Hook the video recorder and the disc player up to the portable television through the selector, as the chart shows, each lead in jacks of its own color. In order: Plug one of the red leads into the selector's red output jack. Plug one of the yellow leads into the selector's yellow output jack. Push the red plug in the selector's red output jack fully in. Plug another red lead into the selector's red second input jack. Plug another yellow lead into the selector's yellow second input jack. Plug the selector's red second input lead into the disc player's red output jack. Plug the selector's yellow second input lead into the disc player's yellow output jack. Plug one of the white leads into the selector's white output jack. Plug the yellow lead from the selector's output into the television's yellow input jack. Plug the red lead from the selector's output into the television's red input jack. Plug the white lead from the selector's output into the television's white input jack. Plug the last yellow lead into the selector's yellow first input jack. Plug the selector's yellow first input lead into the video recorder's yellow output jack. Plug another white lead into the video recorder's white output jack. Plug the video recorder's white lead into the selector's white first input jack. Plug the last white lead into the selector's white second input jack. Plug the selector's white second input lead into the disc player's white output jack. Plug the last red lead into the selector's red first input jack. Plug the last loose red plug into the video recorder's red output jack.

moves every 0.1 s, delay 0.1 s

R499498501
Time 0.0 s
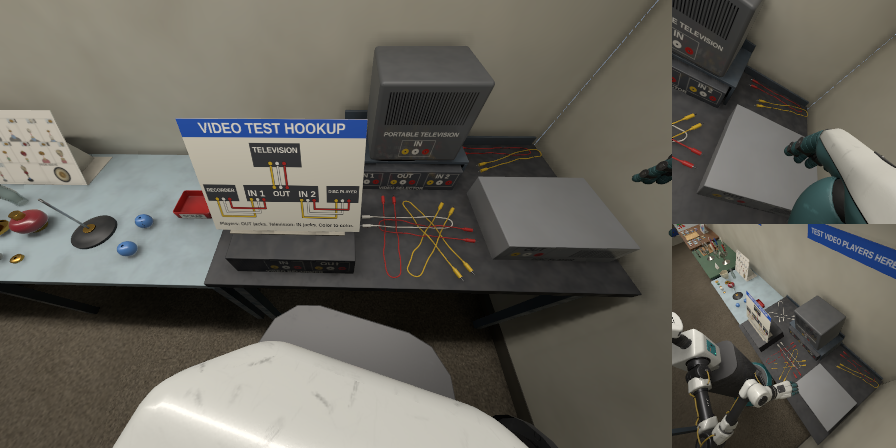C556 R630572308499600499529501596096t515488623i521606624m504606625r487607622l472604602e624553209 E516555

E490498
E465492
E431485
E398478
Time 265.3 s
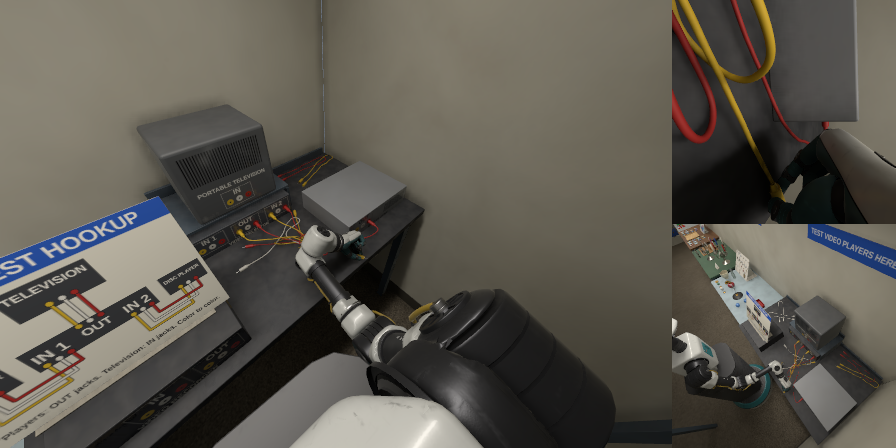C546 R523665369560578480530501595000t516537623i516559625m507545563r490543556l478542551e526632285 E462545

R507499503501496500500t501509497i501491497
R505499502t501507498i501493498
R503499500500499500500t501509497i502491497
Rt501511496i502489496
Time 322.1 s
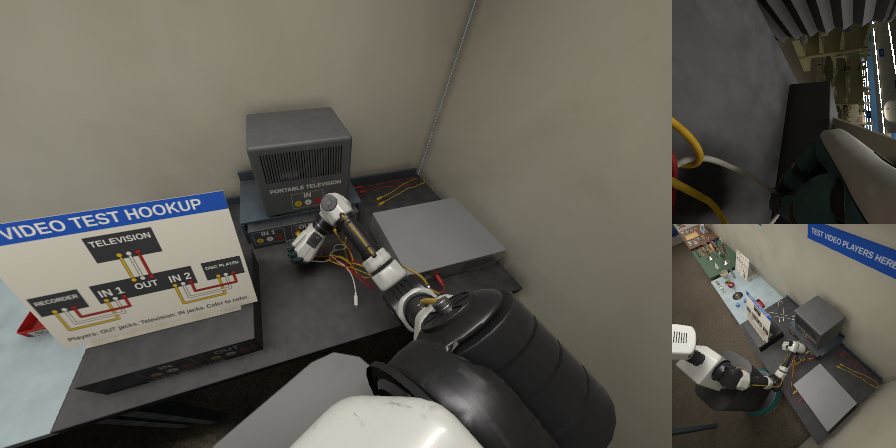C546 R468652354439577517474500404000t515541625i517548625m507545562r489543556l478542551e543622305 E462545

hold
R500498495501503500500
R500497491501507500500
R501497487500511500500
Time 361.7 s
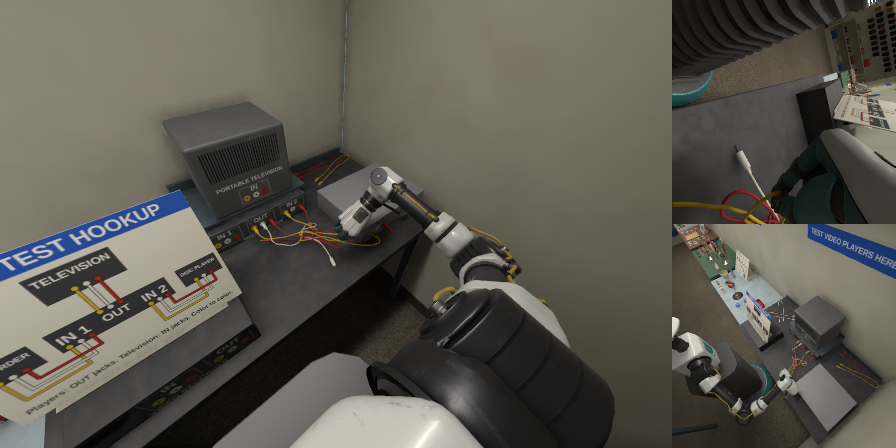C546 R507642370457587525450500413000t514542624i517551625m507545563r490543556l478542551e577598313 E462545

R504497494500501500500
R504497494500502500500
R504496494
R504497494500501500500
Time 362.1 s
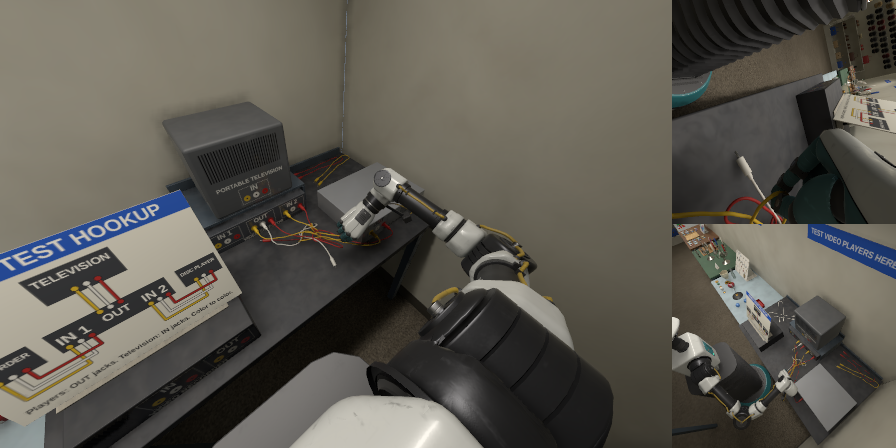C546 R508642368457587526449500414000t514542624i517551625m507545563r490543556l478542551e581595313 E462545

R504497493500501500500
R504497493
R504497494500501500500
R504497494500501500500
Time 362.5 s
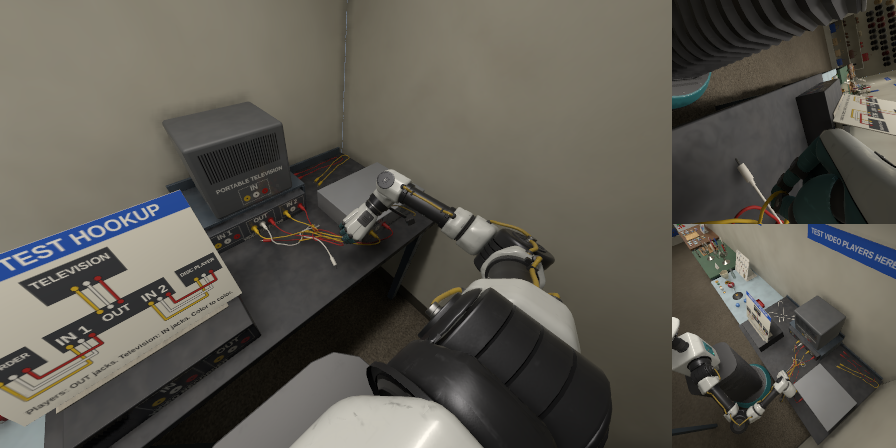C546 R510641366458587526447500415000t514542624i517551625m507545563r490543556l478542551e586589312 E462545

R504497494500501500500
R504497494500501500500
R504498494500501500500
R504498494
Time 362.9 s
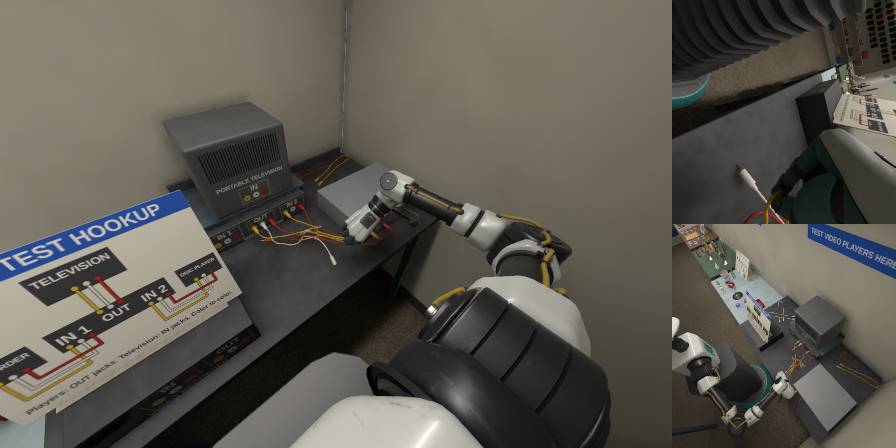C546 R512641364458587527446500416000t514542624i517551625m507545563r490543556l478542551e589585312 E462545

R504497494500501500500
R504497494500502500500
R504497493
R504497493
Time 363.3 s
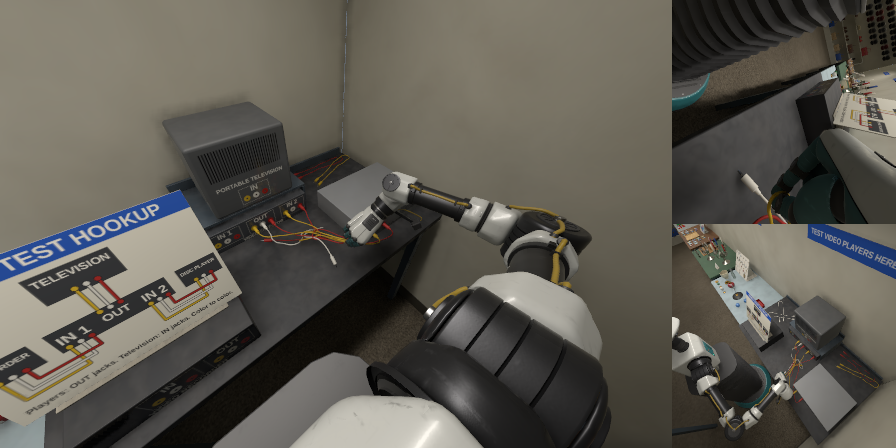C546 R513641362459587528445500417000t513542624i517551625m507545563r490543556l478542551e592578312 E462545

R504497493500501500500
R504497494
R500498498500500500500
hold
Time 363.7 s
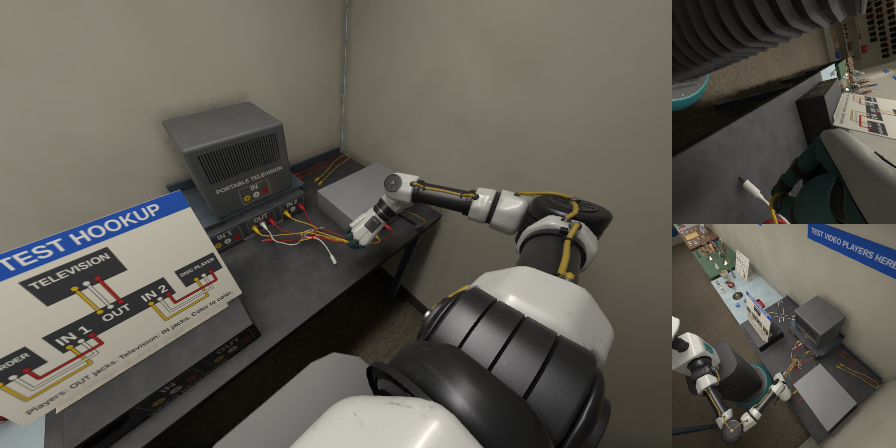C546 R514641361459587528444500417000t512542624i517550625m507545563r490543556l478542551e594569313 E462545

hold
hold
R500498499
hold
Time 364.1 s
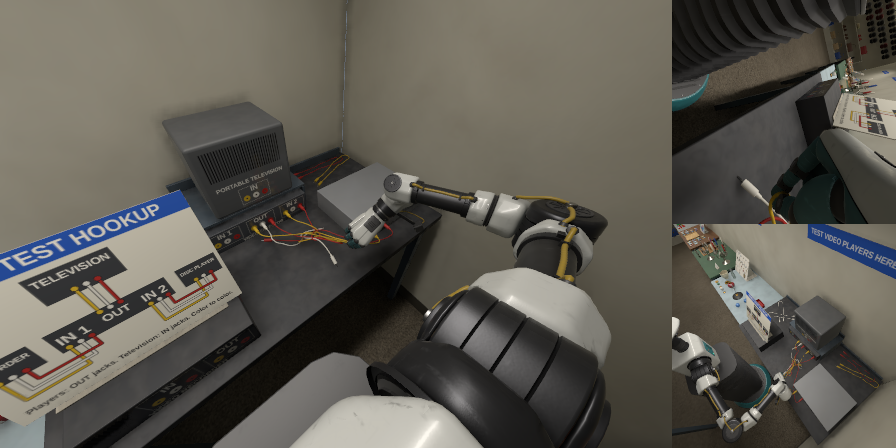C546 R514641361459587528444500417000t512542624i517550625m507545563r490543556l478542551e593571313 E462545

hold
hold
R500499504500500499500
R498501508500499499500
R497503512500498499500
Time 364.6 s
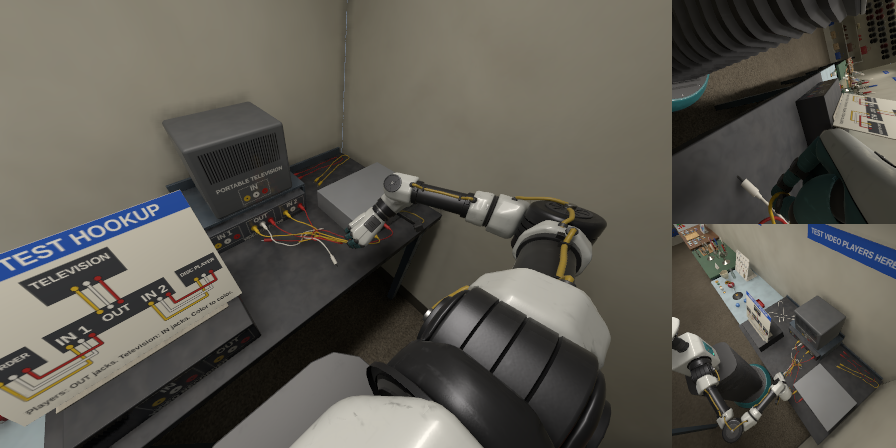C546 R514641362459587528444500417000t512542624i517550625m507545563r490543556l478542551e593573313 E462545

R497504515500498500500
R497505518500498500500
R496506518500497499500
R495505516
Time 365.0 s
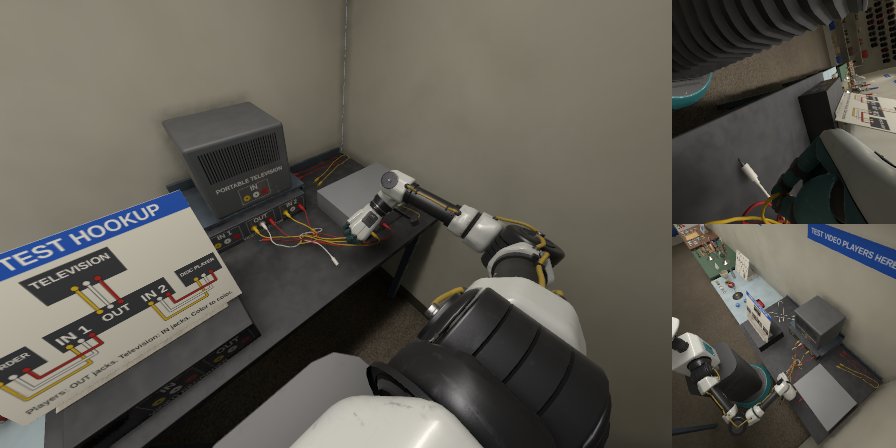C546 R513643368458587526447500415000t513542624i518550625m507545563r490543556l478542551e586589312 E462545

R495504513500498499500
R497503510
R498502507501499500500
R499500503501499500500
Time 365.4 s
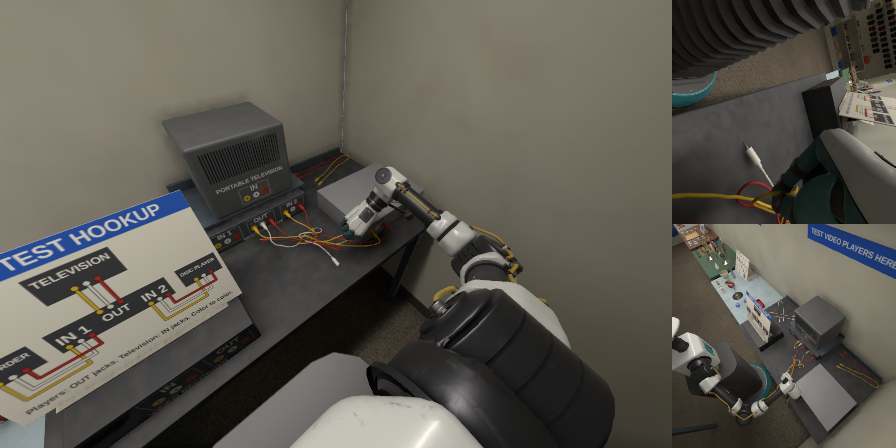C546 R512645373458587525449500414000t513542624i518550625m507545563r490543556l478542551e576598314 E462545

hold
R500498499
hold
hold
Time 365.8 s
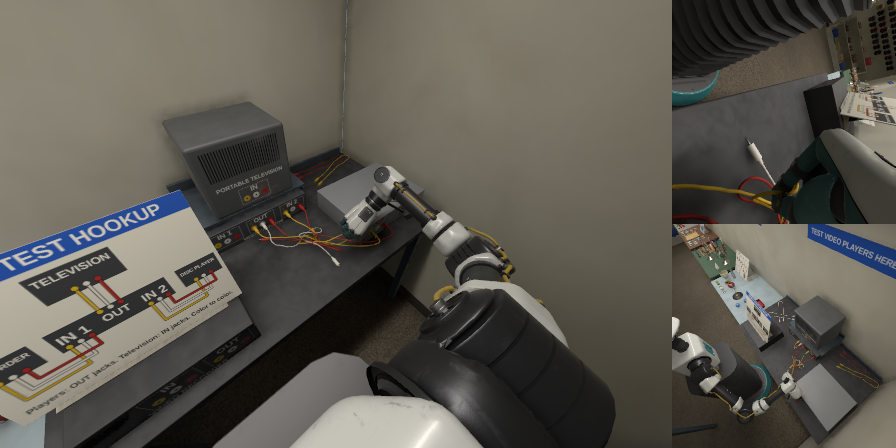C546 R511646375458587525450501413000t513542624i518550625m507545563r490543556l478542551e574599315 E462545

hold
Rt503515494i502485493
Rt503505497i500495497m500499504r500500503l501499503
Rt502492500i498509500m500499506r500496505l501497505
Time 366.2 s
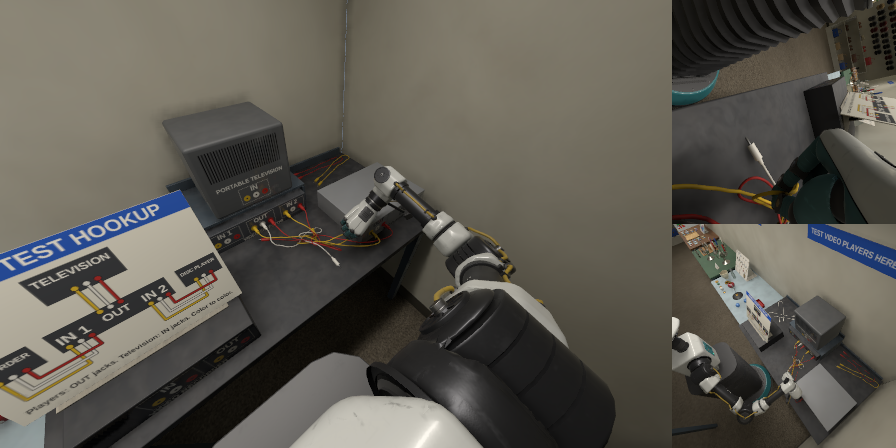C546 R512646375458587525450501413000t513542624i518550625m507545563r490543556l478542551e575599314 E462545

Rt502487501i497514500m500498508r500497508l501498507
Rt501488501m500500507r500499506
Rl500500504
Rm500500502r500500502
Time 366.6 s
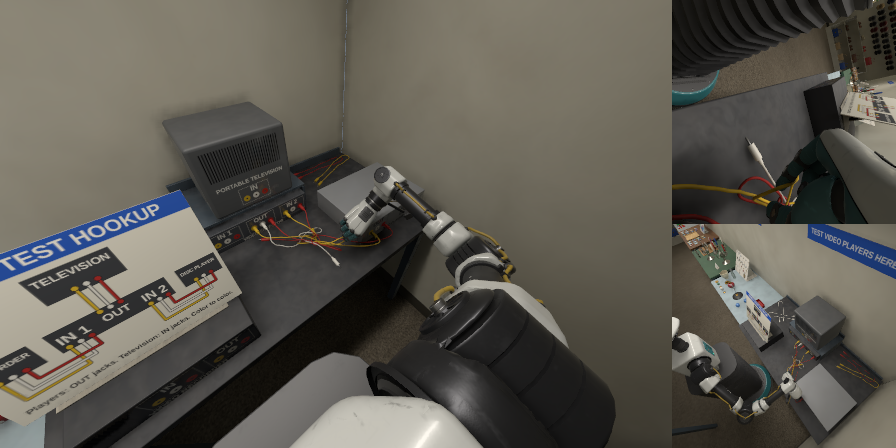C546 R511646375458587525450501413007t515531624i516562625m507543572r490540564l479539558e575599315 E462545

Rm500500501
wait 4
R499499499
hold
hold
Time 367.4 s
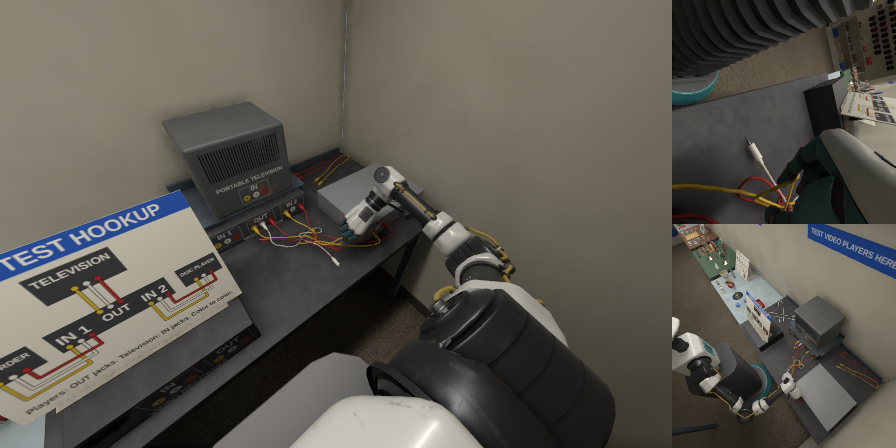C546 R511646375458587525450501413011t515529624i515565625m507543574r490540566l479539560e574599314 E462545

hold
R497494501500500499500
R494490502500499499500
R490486504
R488485507499499499500
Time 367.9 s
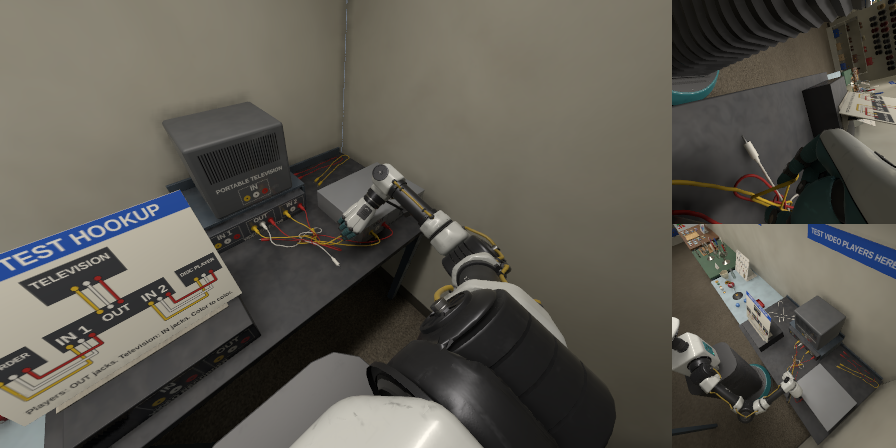C546 R510644375458588524451501413011t515529624i515565625m507543574r490540566l479539560e573599315 E462545

R484490511499499499500
R481497513
R479502514500500499500
R480503514
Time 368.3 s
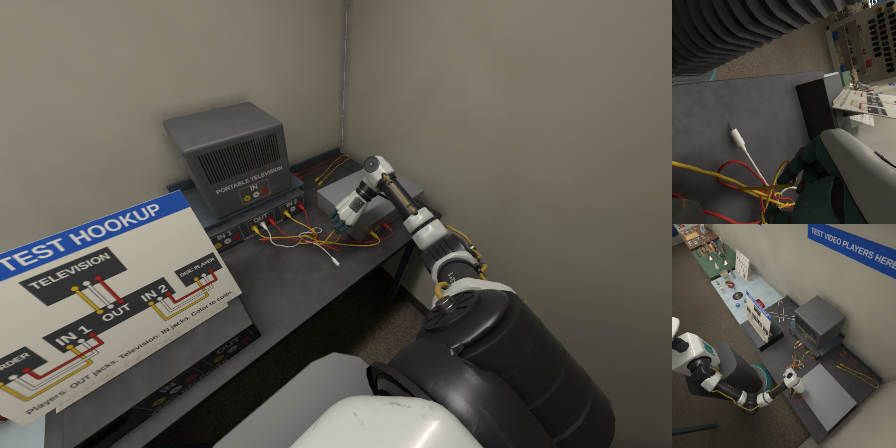C546 R504641380459588523452500412011t515529624i515565625m507543574r490540566l479539560e563602319 E462545

R482502513500500499500
R484502511
R488500508500500499500
R491500505
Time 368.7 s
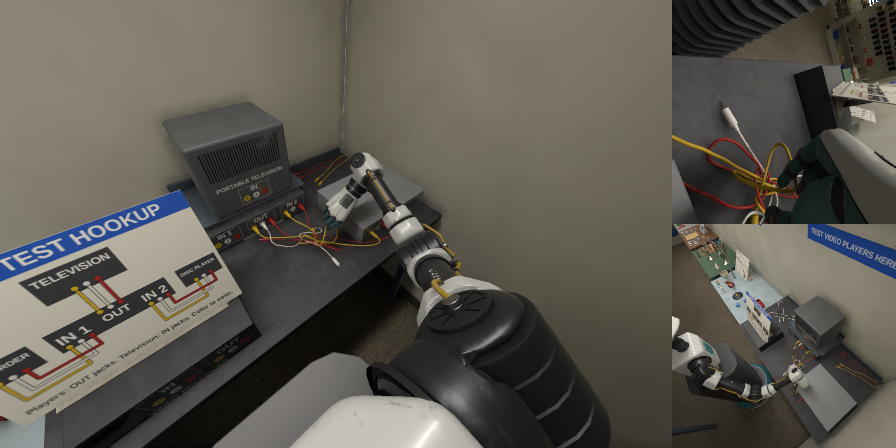C546 R497643386460589522452500412011t515529624i515565625m507543574r490540566l479539560e550604323 E462545

hold
hold
hold
R500498499
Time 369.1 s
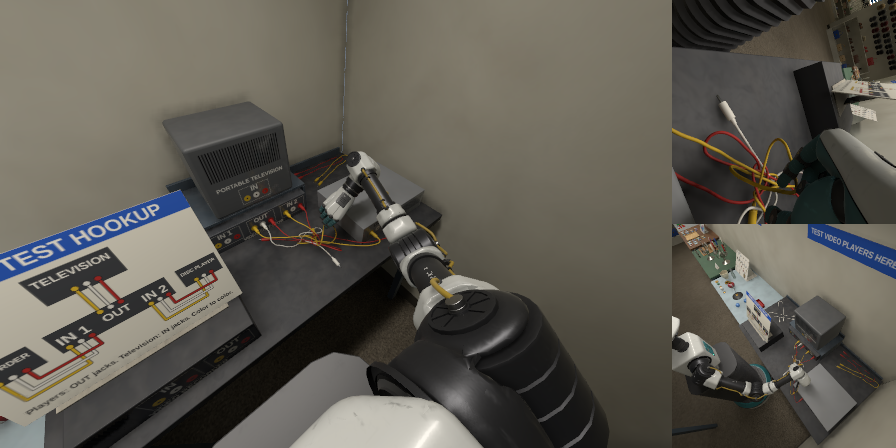C546 R496643387460589522452501412011t515529624i515565625m507543574r490540566l479539560e546604324 E462545

hold
hold
R502494497501502500500
R504489494501504501500
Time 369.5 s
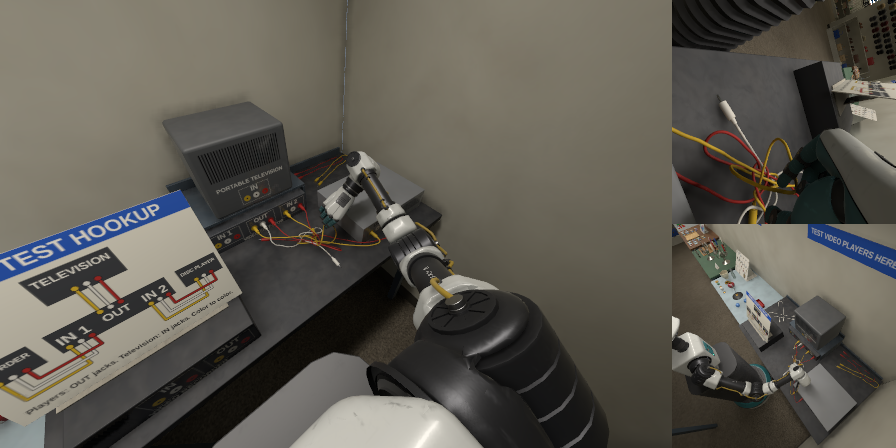C546 R495643387460589523452501413011t515529624i515565625m507543574r490540566l479539560e545604324 E462545

R506485490501508501500
R505484486501511501500
R501488483501513501500
R497492483501515501500
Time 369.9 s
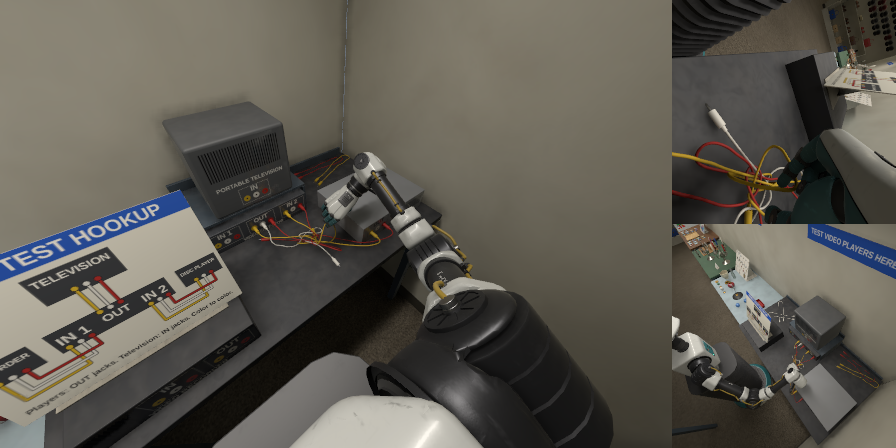C546 R497638383463588530439502420011t515529624i515565625m507543574r490540566l479539560e560604319 E462545

R494496483500516501500
R492498484500517501500
R491499484500516501500
R491499485501516501500
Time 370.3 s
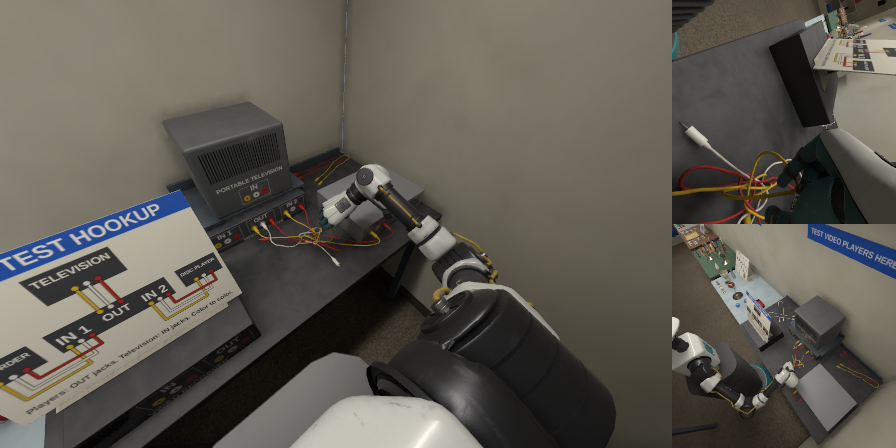C546 R495638378469588537425501434011t515529624i515565625m507543574r490540566l479539560e569604314 E462545

R492499485501516501500
R492499485501516501500
R493498486501515501500
R493498487500513501500
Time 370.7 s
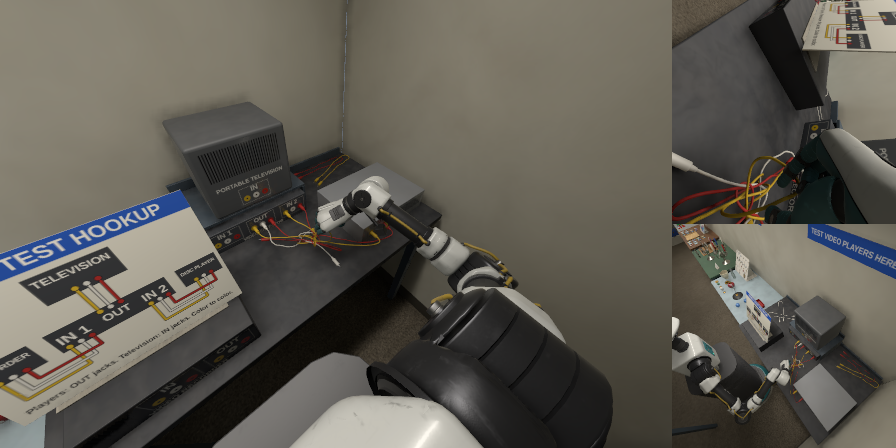C546 R492638373477587543412501452011t515529624i515565625m507543574r490540566l479539560e576604308 E462545

R494499490500509500500
R495500493500506500500
R497499496
R499499498500502500500
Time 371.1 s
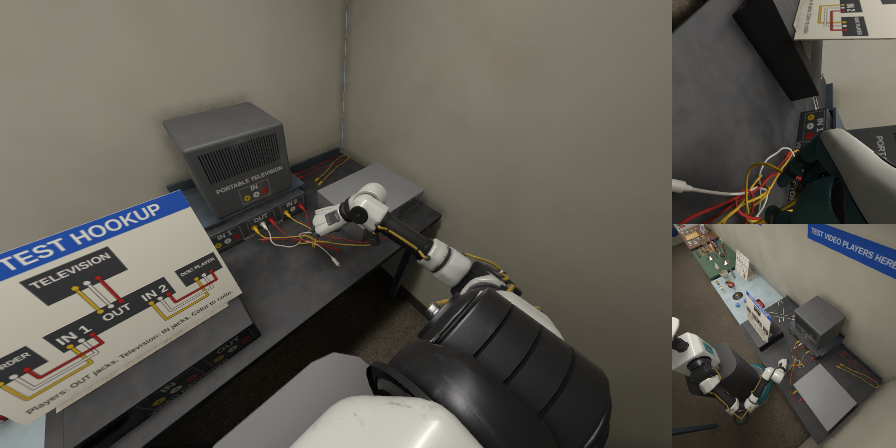C546 R491638369482587546407500463011t515529624i515565625m507543574r490540566l479539560e577607304 E462545

hold
hold
hold
R500499494502500500500
R502500489504499501500
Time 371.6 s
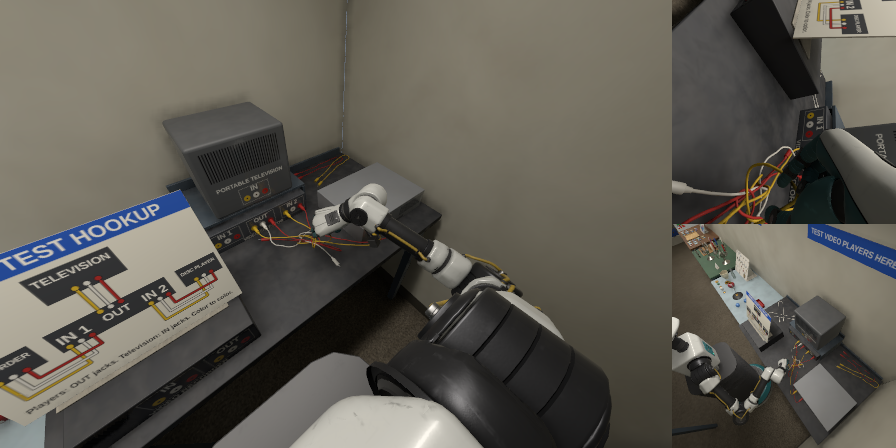C546 R491638369483587546407501464011t515529624i515565625m507543574r490540566l479539560e577607304 E462545

R503501484507499502500
R503503481508500503500
R499507480509500504500
R496511481509499504500
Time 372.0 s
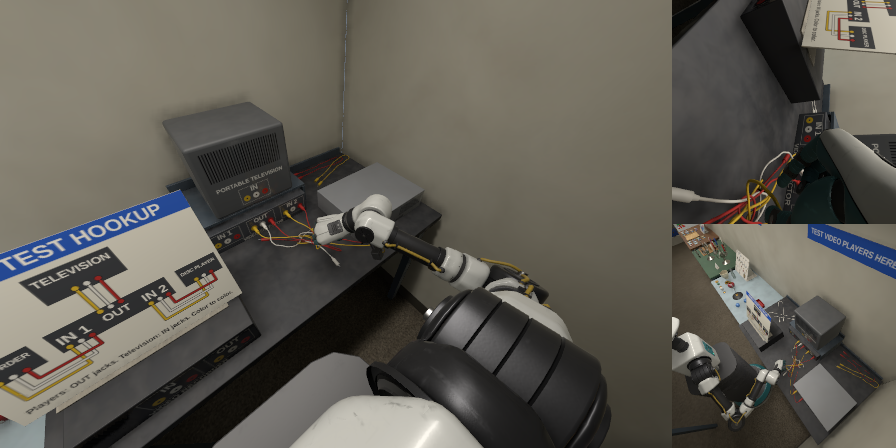C546 R492639363480582554407501464011t515529624i515565625m507543574r490540566l479539560e585603300 E462545

R493513485509499503500
R493513489508500503500
R493511492506500502500
R495507494504500501500
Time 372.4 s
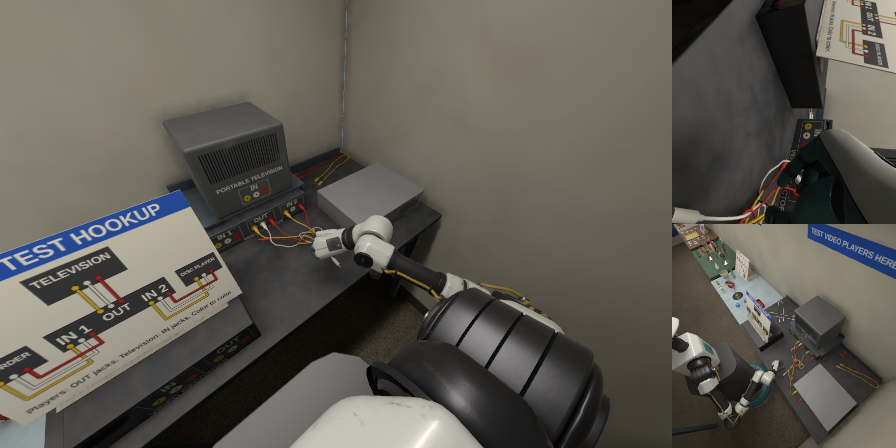C546 R490644358476574563407501463011t515529624i515565625m507543574r490540566l479539560e585610290 E462545

R497503496
hold
hold
hold
hold
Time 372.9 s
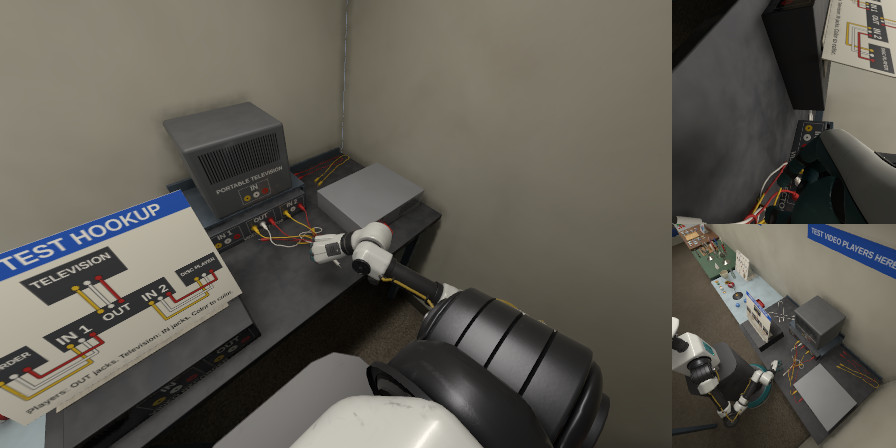C546 R489645357476572564407501463011t515529624i515565625m507543574r490540566l479539560e582614285 E462545

R498499500
hold
R498500500
hold
hold
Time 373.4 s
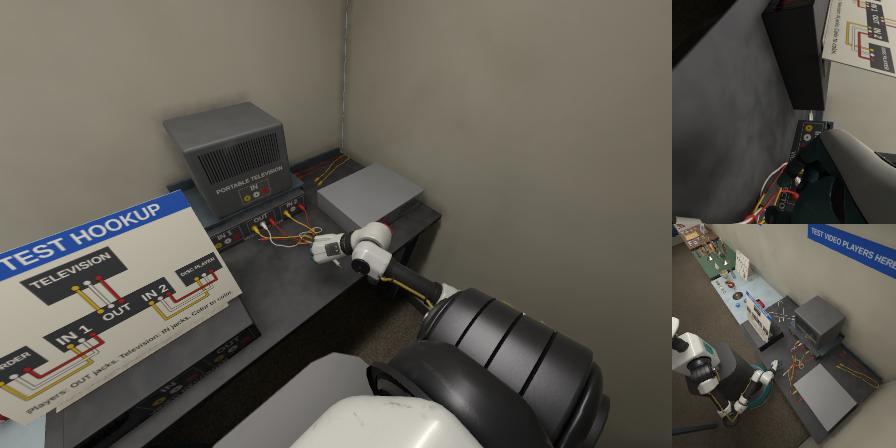C546 R489646358476572564407501463011t515529624i515565625m507543574r490540566l479539560e582615285 E462545

hold
R500499504499497500500
R501499508498493499500
R503498514498490498500
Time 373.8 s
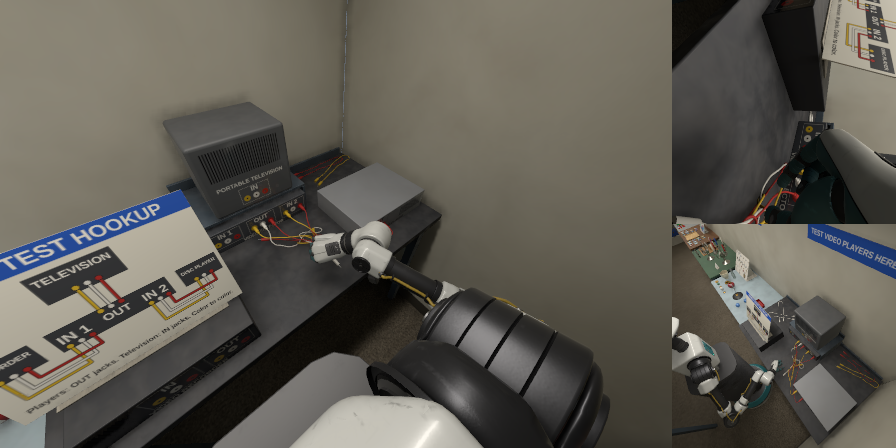C546 R489646359474573563408501461011t515529624i515565625m507543574r490540566l479539560e582614286 E462545

R504498517497487497500
R505498519496485496500
R505498520496484496500
R505498520496484496500
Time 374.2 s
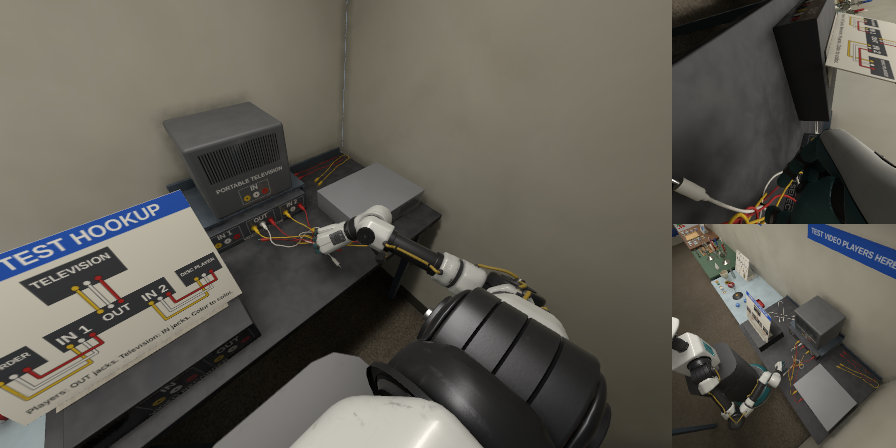C546 R491646365467577555417503445011t515529624i515565625m507543574r490540566l479539560e584606298 E462545

R505498520496483496500
R505498521495483496500
R506497521495483496500
R505497521495483496500
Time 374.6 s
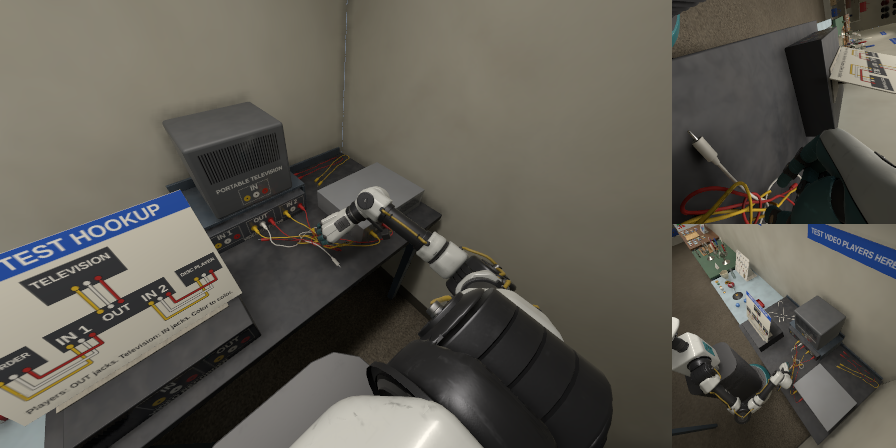C546 R493646373459581541431503427011t515529624i515565625m507543574r490540566l479539560e575606307 E462545

R505497520496484496500
R504498517496486496500
R504498514497488496500
R503498511498490497500
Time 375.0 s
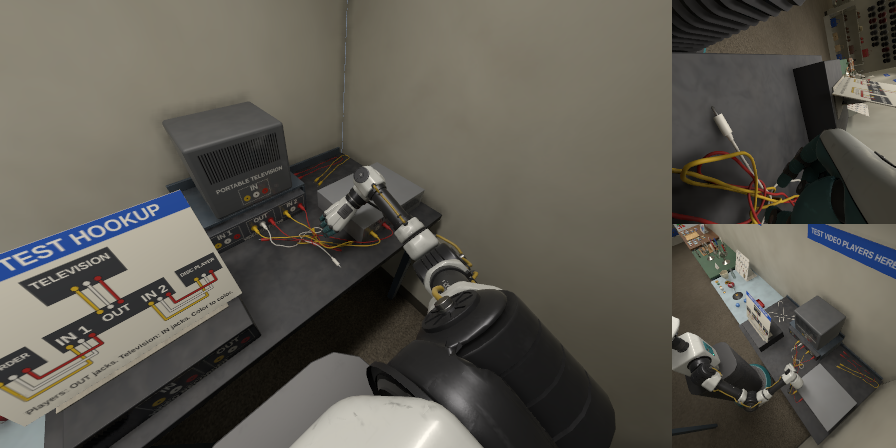C546 R495645380456585527449501414011t515529624i515565625m507543574r490540566l479539560e559607316 E462545

R502498507499493498500
R501498503
R500498500500499499500
R500498499
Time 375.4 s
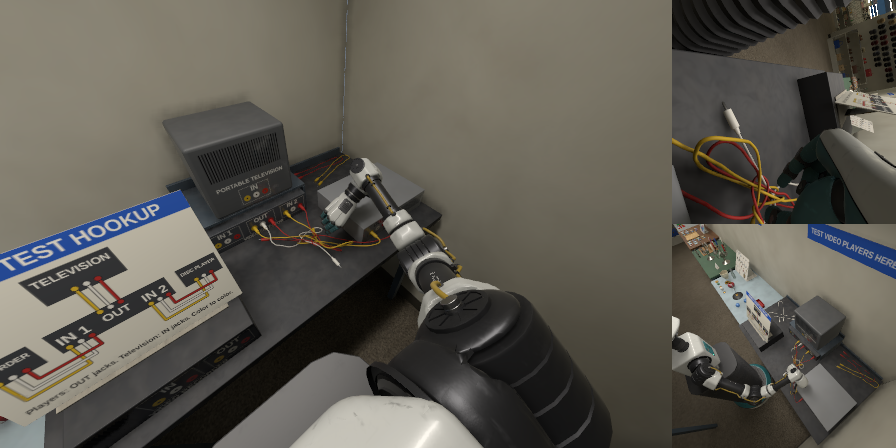C546 R496645383455587522456500410011t515529624i515565625m507543574r490540566l479539560e551606321 E462545

hold
R500498499500500500500
hold
hold
R500500495
